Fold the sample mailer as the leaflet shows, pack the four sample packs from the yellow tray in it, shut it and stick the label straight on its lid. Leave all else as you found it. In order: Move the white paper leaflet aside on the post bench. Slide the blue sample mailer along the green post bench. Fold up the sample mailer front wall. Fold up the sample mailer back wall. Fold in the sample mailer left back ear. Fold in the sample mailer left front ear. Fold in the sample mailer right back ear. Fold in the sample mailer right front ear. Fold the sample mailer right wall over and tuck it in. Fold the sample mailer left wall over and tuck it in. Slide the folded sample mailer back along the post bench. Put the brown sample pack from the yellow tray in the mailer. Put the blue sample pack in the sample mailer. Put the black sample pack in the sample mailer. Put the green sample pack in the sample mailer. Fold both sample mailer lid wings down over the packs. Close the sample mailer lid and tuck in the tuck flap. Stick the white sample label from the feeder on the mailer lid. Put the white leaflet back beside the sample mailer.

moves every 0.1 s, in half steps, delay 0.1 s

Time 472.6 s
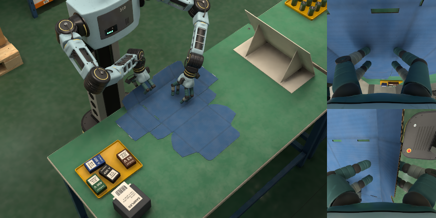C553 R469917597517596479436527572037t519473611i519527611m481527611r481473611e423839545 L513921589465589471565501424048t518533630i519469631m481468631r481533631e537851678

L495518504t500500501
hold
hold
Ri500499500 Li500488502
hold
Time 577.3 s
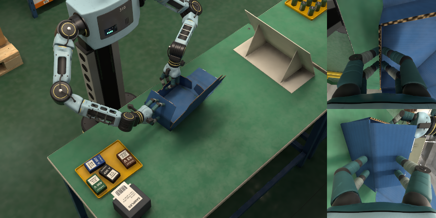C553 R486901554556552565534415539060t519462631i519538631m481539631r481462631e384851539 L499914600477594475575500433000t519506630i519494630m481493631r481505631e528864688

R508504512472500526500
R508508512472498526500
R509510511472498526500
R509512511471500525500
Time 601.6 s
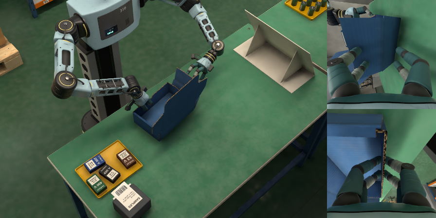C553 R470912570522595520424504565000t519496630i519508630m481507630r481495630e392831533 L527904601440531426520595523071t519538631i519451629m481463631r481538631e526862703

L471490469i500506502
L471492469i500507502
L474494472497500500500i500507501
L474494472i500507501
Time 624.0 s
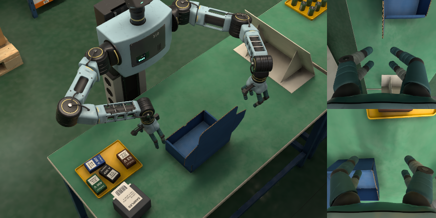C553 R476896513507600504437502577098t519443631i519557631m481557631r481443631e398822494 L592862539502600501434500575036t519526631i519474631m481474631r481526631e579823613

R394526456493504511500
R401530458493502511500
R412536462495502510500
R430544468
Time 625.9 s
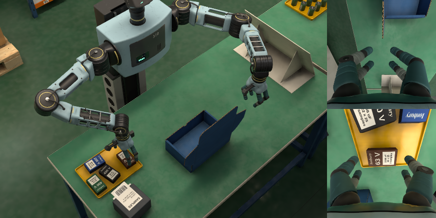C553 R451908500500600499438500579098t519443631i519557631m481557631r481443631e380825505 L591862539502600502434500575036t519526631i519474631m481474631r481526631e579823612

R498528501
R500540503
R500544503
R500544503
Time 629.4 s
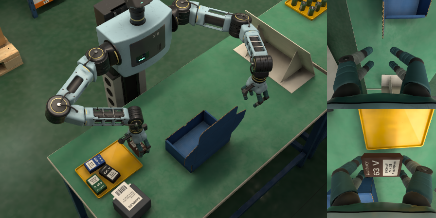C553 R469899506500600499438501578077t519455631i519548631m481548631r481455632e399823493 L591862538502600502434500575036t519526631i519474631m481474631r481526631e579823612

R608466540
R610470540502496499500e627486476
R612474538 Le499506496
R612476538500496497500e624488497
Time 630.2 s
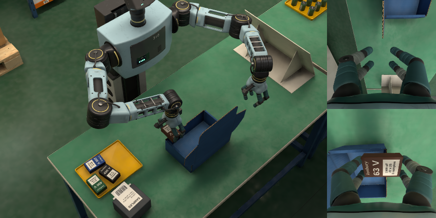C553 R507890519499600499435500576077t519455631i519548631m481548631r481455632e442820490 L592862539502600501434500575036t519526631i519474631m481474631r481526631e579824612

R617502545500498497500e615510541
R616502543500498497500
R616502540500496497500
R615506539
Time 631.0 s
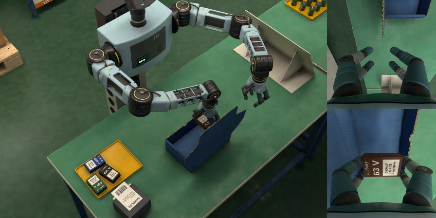C553 R546894533498600500433499575077t519455631i519548631m481548631r481455632e476826510 L592862539502600501434500575036t519526631i519474631m481474631r481526631e579823612

R521580506
R506580500
R499558496
hold
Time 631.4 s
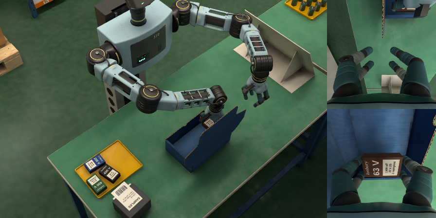C553 R550907534499600499434500575077t519455631i519548631m481548631r481455632e479834515 L592862539502600501434500575036t519526631i519474631m481474631r481526631e579823612

hold
Rt500517499i500471497m500470497r500526497
hold
hold
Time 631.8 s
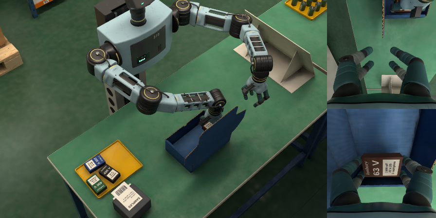C553 R550910534499600499433500575077t519455631i519548631m481548631r481455631e479834515 L592862539502600501434500575036t519526631i519474631m481474631r481526631e579823613

hold
hold
R494500500
R493500498
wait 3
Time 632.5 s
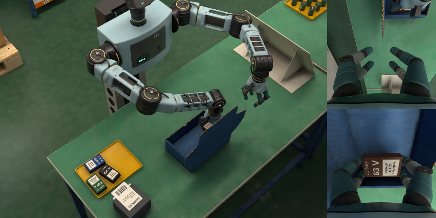C553 R550910534500600499433501575077t519455631i519548631m481548631r481455631e478834515 L592862539502600501434500575036t519526631i519474631m481474631r481526631e579823613

R473500481i500472498m500471498r500526498
R449502462
R429502445e444486437
R424502442
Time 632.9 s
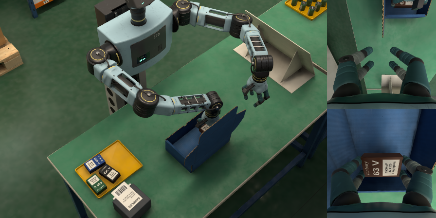C553 R544910529500600499433501575077t519455631i519548631m481548631r481455632e473833508 L592862539502600501434500575036t519526631i519474631m481474631r481526631e579823612

R429504445
R434510451
R445518457
R454526465
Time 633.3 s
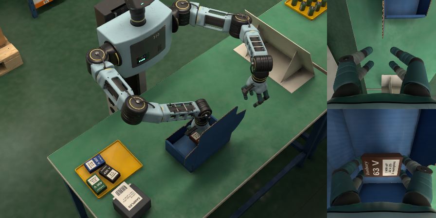C553 R533912520500600499433501575077t519455631i519548631m481548631r481455632e463832500 L592862539502600501434500575036t519526631i519474631m481474631r481526631e579823613

R469532476
R481532487
R492524494
hold
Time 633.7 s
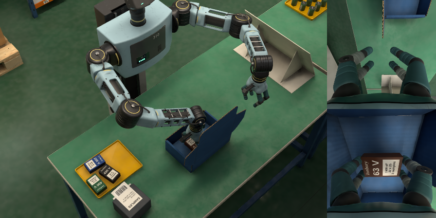C553 R529917516500600499433500575077t519455631i519548631m481548631r481455632e460835499 L592862539502600501434500575036t519526631i519474631m481474631r481526631e579823613

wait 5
R498498501
hold
hold
R497500503
R496502501
R497506500
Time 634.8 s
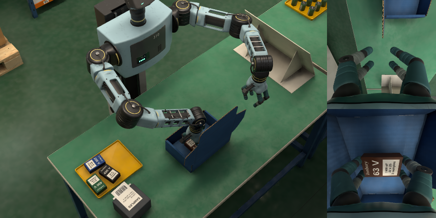C553 R529918516500600499433500575077t519455631i519548631m481548631r481455632e460835499 L592862539502600501434500575036t519526631i519474631m481474631r481526631e579823613

R497506500
R497506500
R497504500
R497504500
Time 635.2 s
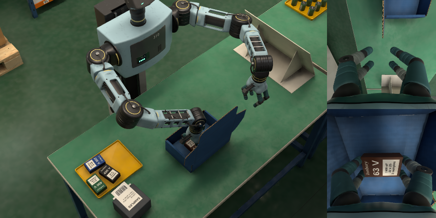C553 R529919516499600499433500575077t519455631i519548631m481548631r481455632e460836499 L592862539502600501434500575036t519526631i519474631m481474631r481526631e579823613

R499504498
hold
hold
R498498501
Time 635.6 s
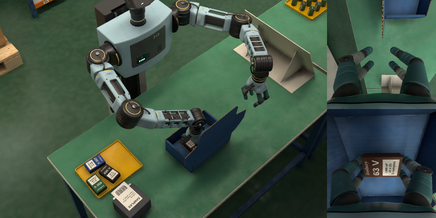C553 R529920516499600499433500575077t519455631i519548631m481548631r481455632e460836499 L592862539502600501434500575036t519526631i519474631m481474631r481526631e579823613

hold
hold
hold
hold
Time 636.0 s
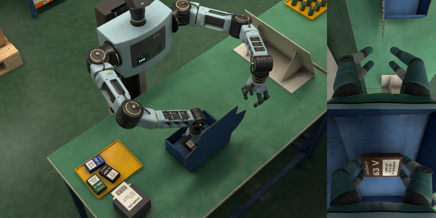C553 R529920516499600499433500575077t519455631i519548631m481548631r481455632e460836499 L592862539502600501434500575036t519526631i519474631m481474631r481526631e579823612

hold
Rt500510500i500484500m500484500r500515500
R497496500t500501500i500499500m500499500r500501500
R498488501t500498500i500502500m500502500r500498500
R498476501t500496500i500504500m500504500r500496500
R497456503t500489500i500509500m500509500r500491500
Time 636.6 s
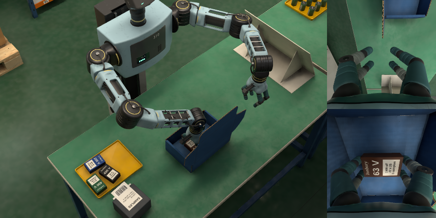C553 R529918516500600499433501575082t519452631i519550631m481551631r481452631e460835499 L592862539502600501434500575036t519526631i519474631m481474631r481526631e579823613

R496438501t500489500i500510500m500510500r500490500
R493418501t500493500i500506500m500506500r500493500
R485406497t500499500i500501500m500501500
R459410493500506500500i500498500m500498500
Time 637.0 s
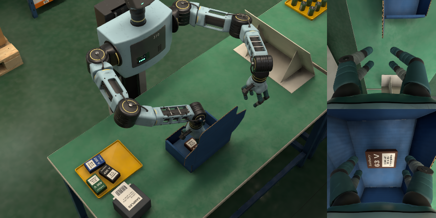C553 R528906516500600499433501575100t519442631i519558631m481559631r481444632e457829496 L592862539502600501434500575036t519526631i519474631m481474631r481526631e579823613

R431424488500514500500e436454468
R409446486501522502500
R399464484501530502500
R398480482503538503500
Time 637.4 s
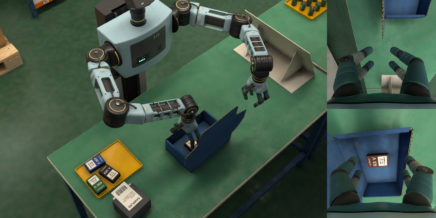C553 R516895514501600498442502581097t519443631i519557631m481557631r481443632e444823491 L592862539502600501434500575036t519526631i519474631m481474631r481526631e579823613

R403492483501544502500
R406500486501546502500
R410502487501548502500
R410502487501548502500e416496498
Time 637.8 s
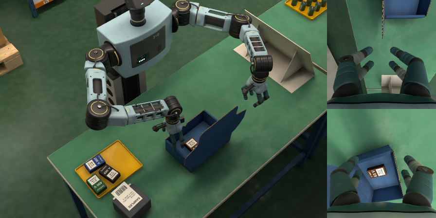C553 R500894511501600499465501594097t519443631i519556631m481557631r481443632e428822488 L592862539502600501434500575036t519526631i519474631m481474631r481526631e579823612

R410502487501548502500
R409502486501546502500
R408502484501546502500
R408500484501546502500
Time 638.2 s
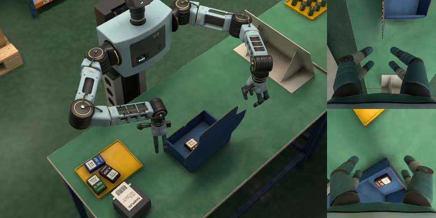C553 R485894508500600499492501600097t519443631i519556631m481557631r481443632e412822489 L591862539502600501434500575036t519526631i519474631m481474631r481526631e579823613

R408500484501548502500
R408502484501548502500
R406504483500548503500
R399508481500546503500
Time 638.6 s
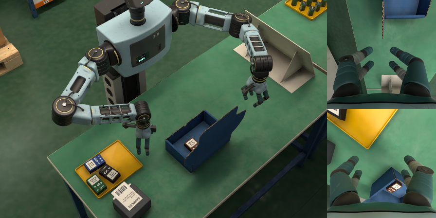C553 R470894505500600500520500598097t519443631i519556631m481557631r481443632e395823495 L591862539502600501434500575036t519526631i519474631m481474631r481526631e579823613

R394512480500546503500
R388516480501546502500e395514580
R385518480501548502500
R384518481501548502500
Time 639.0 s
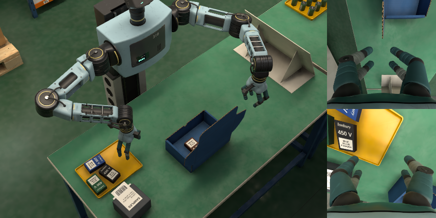C553 R452897501500600500546500589097t519443631i519556631m481557631r481443632e376825508 L591862539502600502434500575036t519526631i519474631m481474631r481526631e579823612

R387520481500546503500e421510602
R387520481498546501500
R388522483500546500500
R393526483500542500500
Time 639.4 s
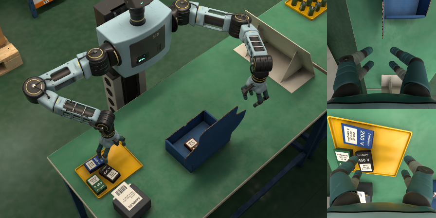C553 R433901497500600501568499573097t519443631i519556631m481557631r481443632e363826527 L591862539502600501434500575036t519526631i519474631m481474631r481526631e579823612

R405532484500536503500
R426540487500522503500
R444542493
R466532497
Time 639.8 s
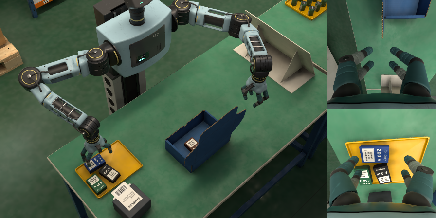C553 R419907494500600501579499561097t519443631i519556631m481557631r481443632e360825536 L591862539502600501434500575036t519526631i519474631m481474631r481526631e579823612

hold
hold
hold
hold
hold
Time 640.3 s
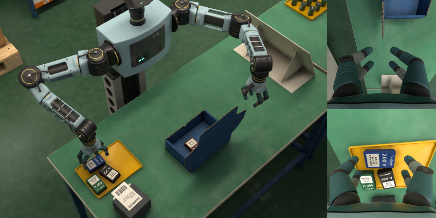C553 R417909494500600501579500561097t519443631i519556631m481557631r481443632e359825536 L591862538502600502434500575036t519526631i519474631m481474631r481526631e579823612

hold
R501498502
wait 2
R500512503
R498526501
R500538500e507508481
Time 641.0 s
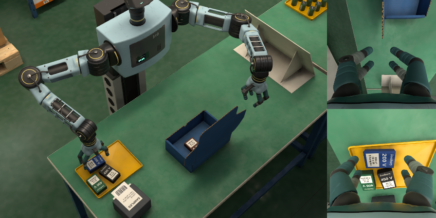C553 R417910494499600501579500561097t519443631i519556631m481557631r481443632e360825536 L591862539502600501434500575036t519526631i519474631m481474631r481526631e579823612

R499538498
R499538498
R498536501
R500526503
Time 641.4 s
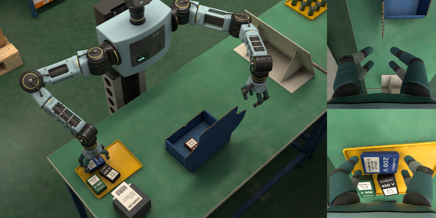C553 R417918493499600501579500561097t519443631i519556631m481557631r481443632e361826531 L591862538502600502434500575036t519526631i519474631m481474631r481526631e579822612

hold
hold
hold
Rt500506500i500495499m500495499r500504499
R500498500t500512500i500489499m500489499r500510499
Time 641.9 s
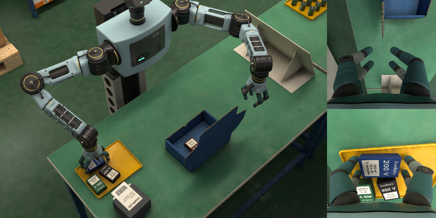C553 R416920493500600501579500561095t519444631i519556631m481556631r481444632e362826530 L591862539502600501434500575036t519526631i519474631m481474631r481526631e579822612

Ri500489500m500489500r500511500
Rt500505500i500495500m500495500r500505500
Rt500501500r500501500
R500498503t500512500i500481500m500481500r500517500
Rt500524498i500463496m500463496r500535496
Rt500533496i500451490m500452490r500547491
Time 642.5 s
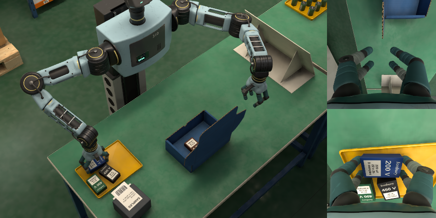C553 R416920493500600501579500561079t519453631i519548631m481548631r481452631e362826530 L591862538502600502434500575036t519526631i519474631m481474631r481526631e579822612

Rt500530496i500455491m500456491r500544492
Rt500526497i500460493m500461493r500538494
Rt500522498i500465495m500466495r500533496
Rt500519499i500469496m500470496r500529497
Rt500517500i500472498m500473498r500526498
Rt500516500i500474498m500475498r500524499
Ri500475498m500476498r500523499
R500488503m500475498r500524498
R501470502t500518500i500473498m500473498r500526498e495488507
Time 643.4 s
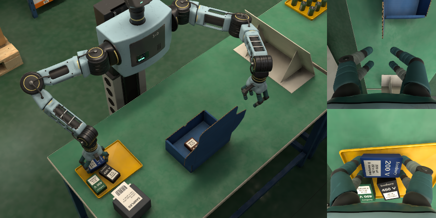C553 R416919493500600501579500561077t519454631i519547631m481547631r481453631e362826531 L591862538502600502434500575036t519526631i519474631m481474631r481526631e579822612

R510450502500504500500
R525440505500508500500
R548432509500516500500t500519499i500471497m500471497r500528497
R573430511500522500500t500520499i500469497m500470497r500530497
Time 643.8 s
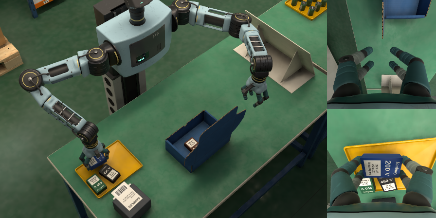C553 R420910494500600501582500558077t519454631i519547631m481546631r481453631e361824532 L591862539502600502434500575036t519526631i519474631m481474631r481526631e579823612

R590430515500530500500
R598434516500532500500
R595444516500536500500
R587458515500540500500
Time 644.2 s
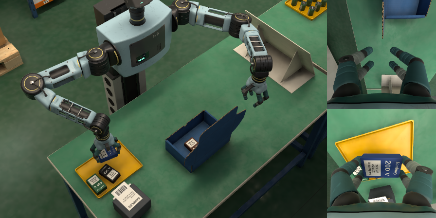C553 R436899496499600501591500542077t519454631i519547631m481546631r481453631e366824522 L591862538502600502434500575036t519526631i519474631m481474631r481526631e579823612

R580472513502544499500
R576480512502546499500
R574484510500546497500
R573484511499546498500
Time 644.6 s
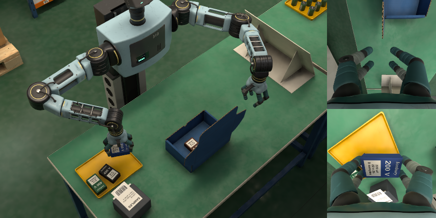C553 R449895497500600501599500517077t519454631i519547631m481546631r481453631e375824510 L591862539502600502434500575036t519526631i519474631m481474631r481526631e579823612

R573484511499546498500
R573482511502546499500e570482443
R577482510502546499500
R581484512500546497500
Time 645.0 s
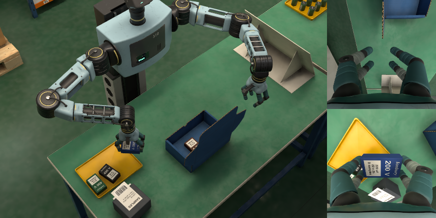C553 R462892498500600501599500489077t519454631i519547631m481546631r481453631e386822500 L591862538502600502434500575036t519526631i519474631m481474631r481526631e579822613

R588490514499544498500e593484449
R595494516499544498500 Le499506496
R604496517499546498500e613486456
R609500517500546497500 Le499512496
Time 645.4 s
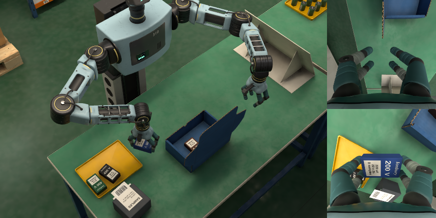C553 R477891500500600501593500463077t519454631i519547631m481546631r481453631e403821492 L591862539502600502434500575036t519526631i519474631m481474631r481526631e579822613

R614496516500546497500e623484474
R615500517500546497500 Le499508496
R616498516500546497500e623492492
R616504516499546498500
